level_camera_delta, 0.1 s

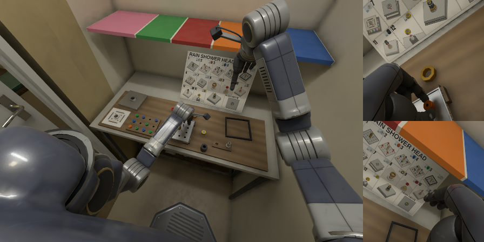R 201 317 445, 0 100 0, 39 0 92, 96, tips 15 -12 123, 21 106 124, 4 106 125, -13 107 122, -28 104 102. L 45 639 484, 0 100 0, -22 0 -98, 4, tips 17 -33 124, 16 -60 126, 6 -45 63, -10 -43 56, -22 -42 50. Camera 689, 0 80 61, 100 0 0

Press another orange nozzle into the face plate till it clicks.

R500500500 L500502500500500500496t501490497i502510497m500500501r500501500l500500500
